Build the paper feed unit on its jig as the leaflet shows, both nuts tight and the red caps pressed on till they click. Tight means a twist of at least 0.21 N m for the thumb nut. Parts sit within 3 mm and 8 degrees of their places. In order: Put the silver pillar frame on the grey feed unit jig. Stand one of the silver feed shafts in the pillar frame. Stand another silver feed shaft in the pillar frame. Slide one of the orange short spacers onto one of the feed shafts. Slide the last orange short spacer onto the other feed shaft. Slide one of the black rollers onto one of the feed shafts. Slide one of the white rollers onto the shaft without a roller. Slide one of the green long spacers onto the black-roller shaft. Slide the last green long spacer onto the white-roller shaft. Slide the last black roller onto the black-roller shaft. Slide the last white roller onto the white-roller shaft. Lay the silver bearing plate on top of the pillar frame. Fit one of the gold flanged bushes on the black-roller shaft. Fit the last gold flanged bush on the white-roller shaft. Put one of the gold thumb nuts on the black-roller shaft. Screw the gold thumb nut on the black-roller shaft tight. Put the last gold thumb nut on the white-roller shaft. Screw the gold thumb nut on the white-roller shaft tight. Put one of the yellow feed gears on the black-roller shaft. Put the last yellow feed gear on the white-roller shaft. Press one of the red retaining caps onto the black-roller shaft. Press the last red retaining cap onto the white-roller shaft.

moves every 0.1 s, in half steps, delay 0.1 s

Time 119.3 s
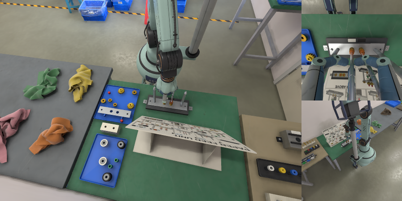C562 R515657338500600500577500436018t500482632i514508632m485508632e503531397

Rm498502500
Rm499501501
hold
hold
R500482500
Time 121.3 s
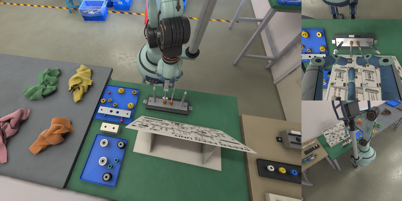C562 R516630338500600500577500436024t500480632i518510632m483510633e500530415

Rt500467516i533519517m467519516
Rt500452513i546527512m453527512
Rt500454504i541524503m458524503
Rt500468498
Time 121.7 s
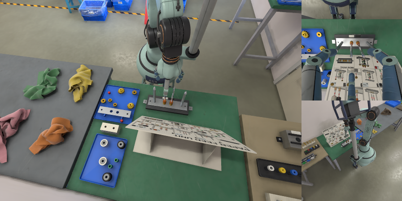C562 R516630338500600500577500436106t500441650i554531650m446531650e500530415

Rt500485497i511506497m489506497
hold
hold
hold
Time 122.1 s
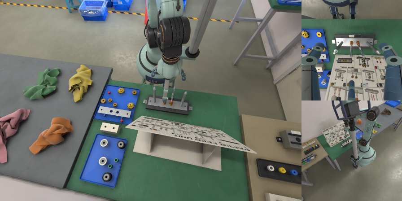C562 R516630338500600500577500436142t500418647i571541646m429541646e500530415

R478494489t500513500i489494500m511494500
R452490478500498500500
R426492466500494500500t500511500i490494500m510494500
R408496456500492500500t500507500i491495500m510494500
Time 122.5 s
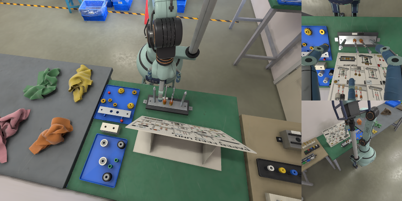C562 R509628335500600500578500437125t500430647i561535647m439535647e502530414

R398506449499492502500t500505500i490494500m511494500
R404518446500492503500t500505500i490494500m510494500
R410528443500490503500t500505500i490494500m510494500
R414536438499488502500t500507500i490494500m510494500
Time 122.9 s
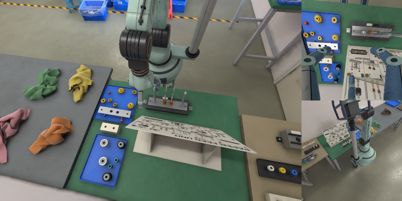C562 R488631324501600501581500442104t500436647i551529647m450529647e506530402

R419542437499488502500t500508500i490494500m511494500
R427544438498488503500t500509500i490494500m510494500
R434546431498488503500t500509500i490494500m510494500
R440546422499488502500t500509500i489494500m511494500
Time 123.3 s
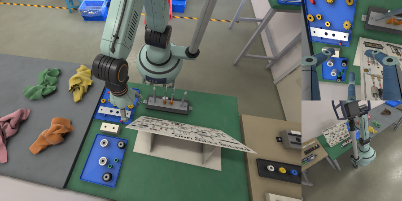C562 R471640310501600500586500450079t500446647i539522647m461522647e500534383

R443546415499488502500t500508500i489494500m511494500
R448546411499488502500t500511500i495497500m505498500
R458546408499488502500t500512500i495497500m505497500
R463546404499488502500t500513500
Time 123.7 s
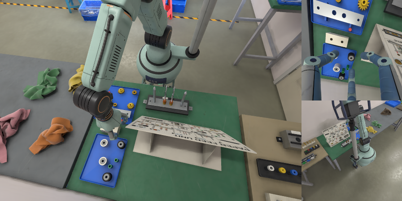C562 R459649292501600501591500458056t500458647i529517647m472517647e491544364

R467544398497488500500t500502499i496498499m503498499
R470542390497488500500t500504499i492495498m508496498
R478540390497488500500t500503499i498499499m502499499
R483540394499490502500t500507499i495497499m505497499
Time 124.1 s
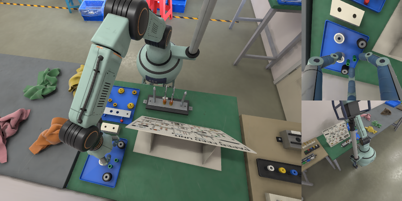C562 R451658270501600501594500466043t500465646i523513646m477514646e483561346

R488534403498492503500t500503500i503502501m496502501
R494528412496494502500i499500500m500499500
R501522434497496500500t500500501i504502501m496502501
R505518459
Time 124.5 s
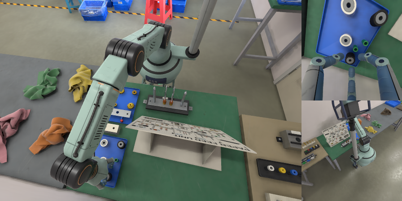C562 R448665250500600501596500471040t500470646i523513646m476513646e479584331

R504510481497498500500
R501506491
hold
hold
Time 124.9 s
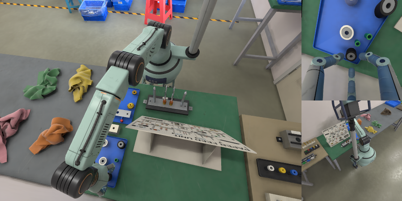C562 R449667246500600500596500472043t500470647i526515646m474515646e478593327

hold
hold
hold
R500518500
R497536500
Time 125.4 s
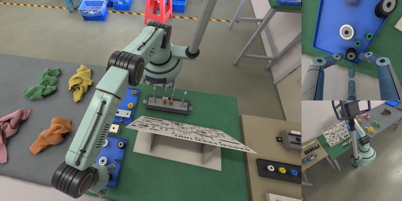C562 R449668246500600500596500472043t500470647i526515646m474515646e478593327

R497540500
R497534500
R499518502
R500506500
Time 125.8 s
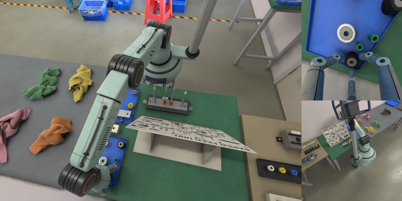C562 R448675246500600500596500472043t500470647i526515646m474515646e478596327

hold
Rt500505500i496498500m504498500
R500500500
R500502503t500505500i496498500
Rt500505500i496498500m504498500
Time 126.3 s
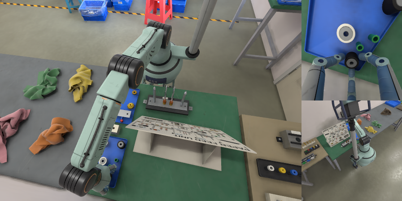C562 R448676246500600500596500472038t500473647i524513647m476513646e478596327

R500500500t500505500i496498500m504498500
Rt500501500i496498500m500501500
Rt500503499i497498499m502498499
Rt500506497i493496497m507496497
Rt500508497i492496496m509494496
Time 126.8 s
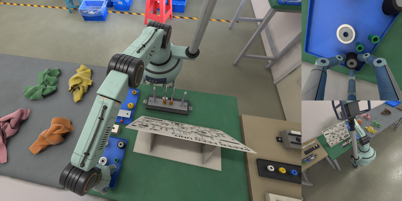C562 R448676247500600500596500472033t500476647i521512647m478513647e478596327

Rm508495497
hold
Ri493495497
hold
R500496500
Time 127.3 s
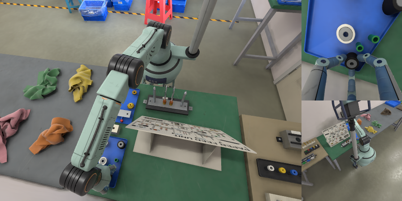C562 R448676247500600500596500472031t500477647i520512646m479512646e478596327

R500478500
R500458500
R499450509
R498452523501502498500
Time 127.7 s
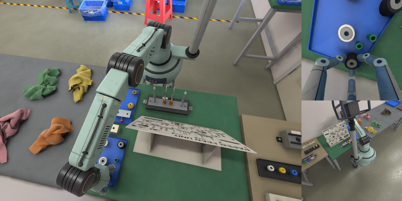C562 R448671247500600500596500472031t500477647i520512646m479512646e478594327

R501448550501506498500
R507444576500508500500
R514442591500508500500
R519440597502508501500t500508497i492494496m510494496
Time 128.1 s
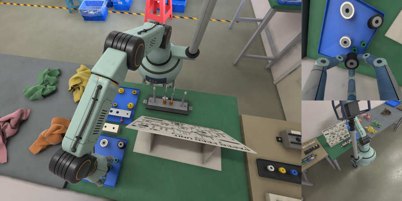C562 R449660257500600500595500469031t500477647i520512646m479512646e480576335

R522442597503510500500i490494496m511494496
R523444595503512500500t500509496i490494495m511494495
R526448590503512500500
R535450589503512500500
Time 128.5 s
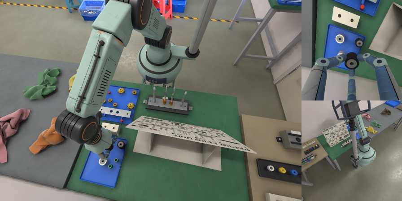C562 R453648278500600499592500461031t500477647i520511646m479512646e486554352

R543452588503512500500
R551454586501512498500
R557460578501512498500
R565462571503512500500
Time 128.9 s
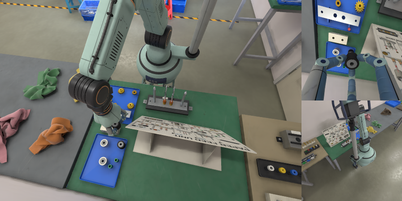C562 R463637297500600499588500453030t500478646i520512646m479512646e494540371

R571466566503512500500
R579468564503512500500
R585470556501510498500
R593474549501510498500
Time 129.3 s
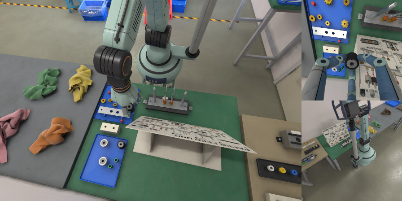C562 R478630312499600499584500445030t500478646i520512646m479512646e502533388

R594476548501510498500
R592474546501510498500
R587474550501510498500
R584474551502508497500
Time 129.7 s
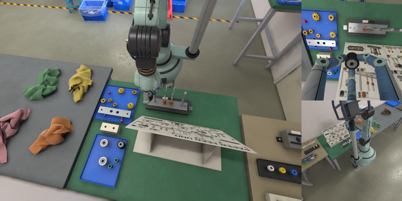C562 R498625323499600499579500439030t500478646i520512646m479512646e505530404

R567478541502506497500
R546486525
R523492509t500508497i489494495m510493495
hold
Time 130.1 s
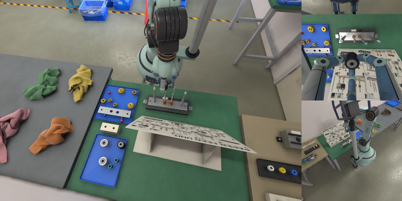C562 R512620332500600499576500435030t500478646i520512646m479512646e501530414

R501500498
hold
hold
hold
B498503500
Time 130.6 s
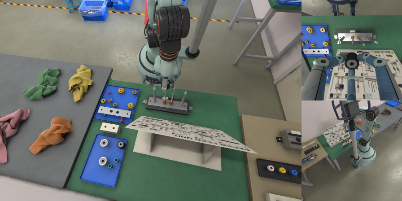C562 R513620332500600500576500435030t500477646i520512646m479512646e501530414

B494508501
B491513502
B490514503
B494508502
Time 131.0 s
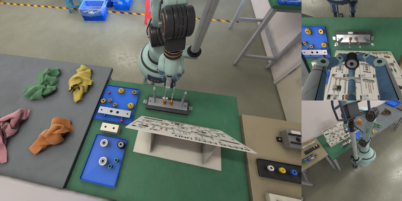C562 R518620334500600500577500436030t500477646i520512646m479512646e505530415

hold
hold
R498500499
hold
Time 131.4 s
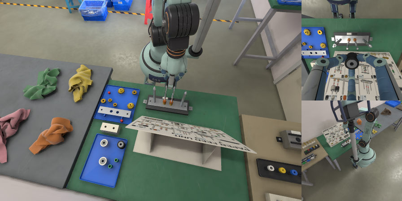C562 R519620335500600500577500436030t500477646i520512646m479512646e507530416

hold
hold
R504480491
R507458483
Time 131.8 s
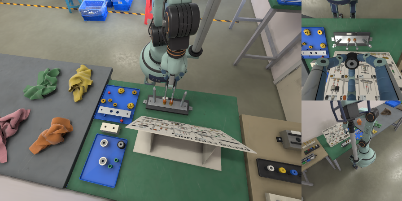C562 R519620335500600500577500436030t500477646i520512646m479512646e507530416

R499450492
R485454507
R478484524
R481520530
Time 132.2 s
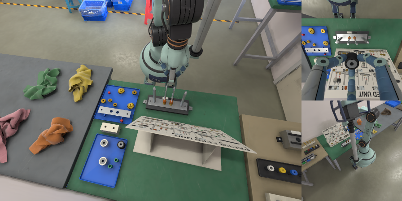C562 R518610334501600500577499436030t500477646i520512646m479512646e507530418

R497546515
R511558495
R515550489
R511530491
